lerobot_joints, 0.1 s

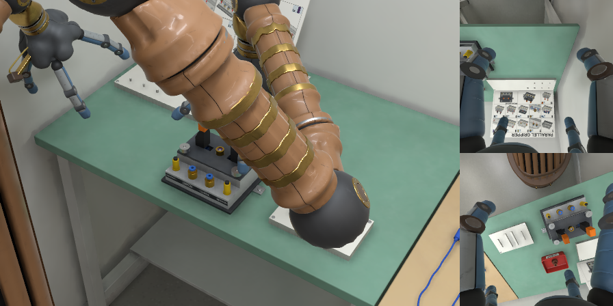R joints 61 37 -102 123 39 -110 26, 471 -122 235, -1 0 -100, 83 55 0, 195, tips 0 -110 179, 146 0 158, 0 110 179, -146 0 158. L joints 9 -37 3 144 3 -79 -48, 380 303 221, 46 7 -88, -72 61 -33, 195, tips 0 110 179, 110 0 179, 0 -110 179, -110 0 179. Torso joints 645. Base. Camera -348 -800 1102, 56 50 -66, 67 -74 0
{"right_j1.pos": 60.9, "right_j2.pos": 37.2, "right_j3.pos": -102.1, "right_j4.pos": 123.5, "right_j5.pos": 39.2, "right_j6.pos": -109.6, "right_j7.pos": 25.7, "right_grip.pos": 100, "right_thumb_x.pos": 0.0, "right_thumb_y.pos": -110.2, "right_thumb_z.pos": 178.5, "right_index_x.pos": 145.7, "right_index_y.pos": 0.1, "right_index_z.pos": 157.9, "right_middle_x.pos": 0.1, "right_middle_y.pos": 109.6, "right_middle_z.pos": 179.0, "right_ring_x.pos": -145.7, "right_ring_y.pos": -0.1, "right_ring_z.pos": 157.6, "left_j1.pos": 9.2, "left_j2.pos": -36.6, "left_j3.pos": 3.0, "left_j4.pos": 143.8, "left_j5.pos": 3.3, "left_j6.pos": -79.4, "left_j7.pos": -47.9, "left_grip.pos": 100, "left_thumb_x.pos": 0.0, "left_thumb_y.pos": 109.6, "left_thumb_z.pos": 178.8, "left_index_x.pos": 110.1, "left_index_y.pos": 0.0, "left_index_z.pos": 178.9, "left_middle_x.pos": 0.0, "left_middle_y.pos": -109.6, "left_middle_z.pos": 178.9, "left_ring_x.pos": -110.2, "left_ring_y.pos": 0.0, "left_ring_z.pos": 178.7, "t1.pos": 644.7, "forward.pos": 0.0, "left.pos": 0.0, "turn_left.pos": 0.0}

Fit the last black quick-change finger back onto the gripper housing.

{"done": true}
